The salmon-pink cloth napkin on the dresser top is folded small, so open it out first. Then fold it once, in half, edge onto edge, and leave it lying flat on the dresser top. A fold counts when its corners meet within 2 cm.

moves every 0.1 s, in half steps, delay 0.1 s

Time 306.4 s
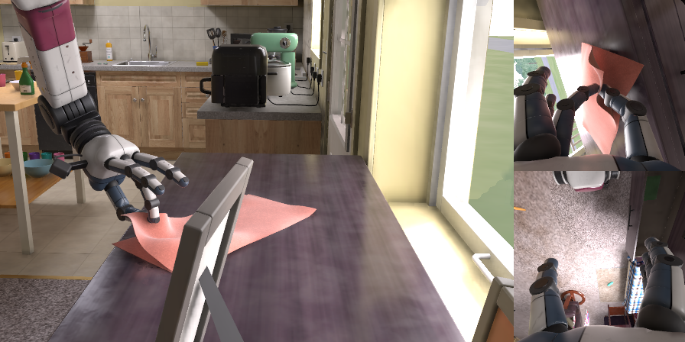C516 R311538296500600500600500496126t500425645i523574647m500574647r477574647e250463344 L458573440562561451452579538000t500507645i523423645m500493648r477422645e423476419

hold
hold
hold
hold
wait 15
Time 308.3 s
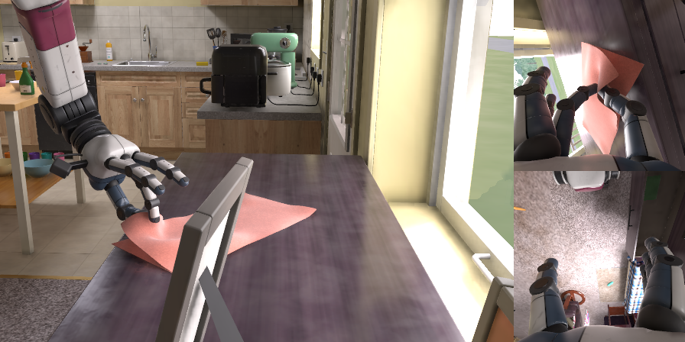C516 R311538296500600500600500496126t500425645i523574647m500574647r477574647e250463344 L458573441562561451452579538000t500506645i523423645m500493648r477422645e423476418

hold
hold
hold
hold
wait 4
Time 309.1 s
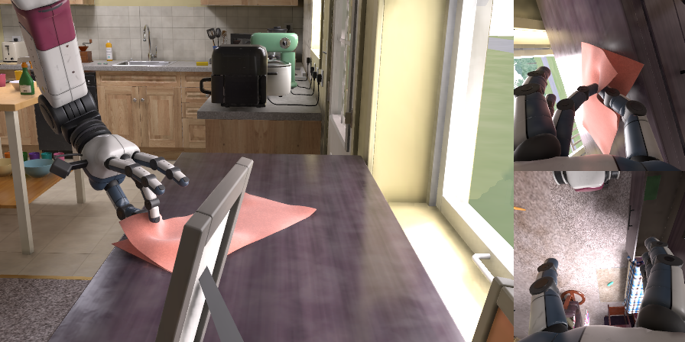C516 R311538296500600500600500496126t500425645i523574647m500574647r477574647e250463344 L458573441562561451452579538000t500506645i523423645m500493648r477422645e423476418

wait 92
L502498499t500487494i500497499m500524487r500498499
Lt500501498i500489494m500507494r500489494
L502498499t500516500i500484491m500488498r500482489
L502498499t500521500i500482489m500482498r500482489
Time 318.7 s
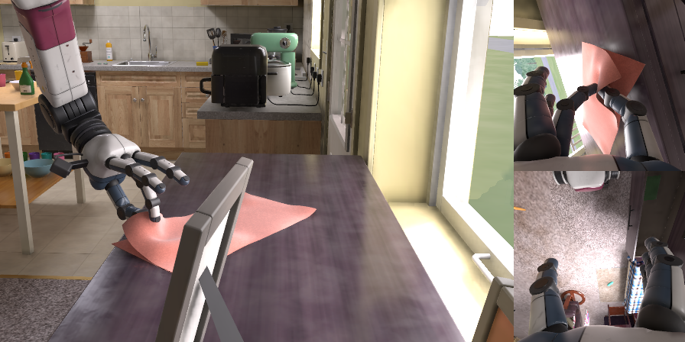C516 R311538296500600500600500496126t500425645i523574647m500574647r477574647e250463344 L458573440562561451452579538000t500507645i523419644m500492648r477419644e423476418

L502496499t500521500i500484489m500481499r500487491
Lt500512500i500490492m500488500r500492494
L502498499m500496500r500494495
Lt500501500r500496497
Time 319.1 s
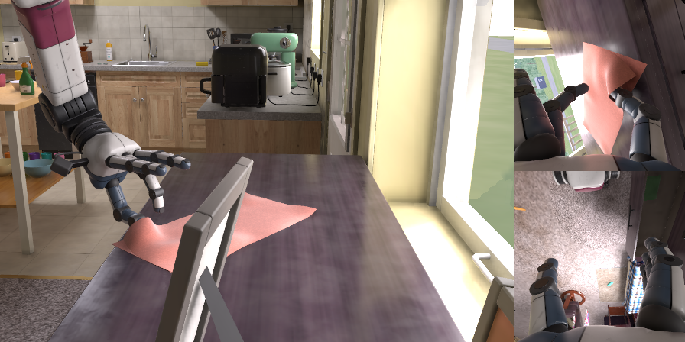C516 R311538296500600500600500496126t500425645i523574647m500574647r477574647e250463344 L459572440562561451452579538034t500526645i523399631m500475646r477401632e422475418

Li500497497
hold
hold
hold
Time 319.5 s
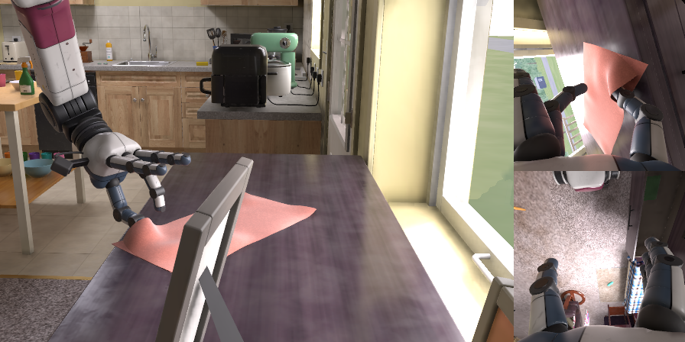C516 R311538296500600500600500496126t500425645i523574647m500574647r477574647e250463344 L459572440562561451452579538036t500528645i523400631m500474646r477397629e422475418

hold
L495498504
L491496508
L486494512
L485492513e500500503
L482488515501500502500e508506491
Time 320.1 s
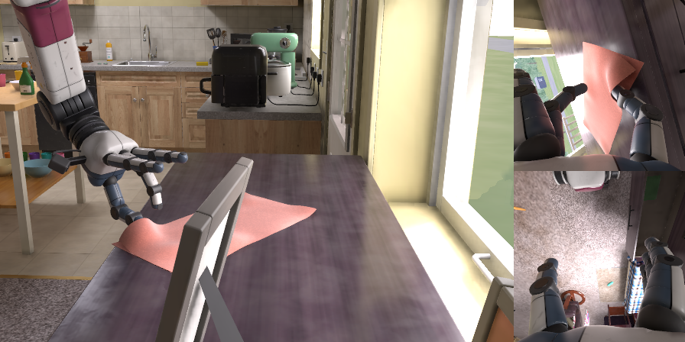C516 R311538296500600500600500496126t500425645i523574647m500574647r477574647e250463344 L457571441562561451452579538036t500528645i523400631m500474646r477397629e422475419

L480482517502500506500e516510476
L483466514507496515500e511496448
L492450512512492524500e504480424
L505444503517488533500
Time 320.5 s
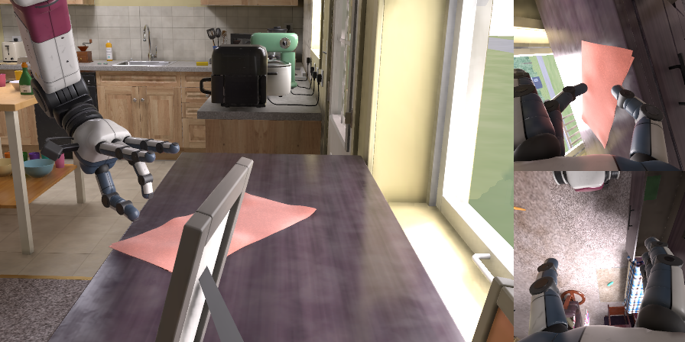C516 R311538296500600500600500496126t500425645i523574647m500574647r477574647e250463344 L453567445560566454448576539036t500528645i523400631m500474646r477397629e424475413

L520448493518484537500
L537464482517482538500
L550480476515480537500
L558490472514478535500
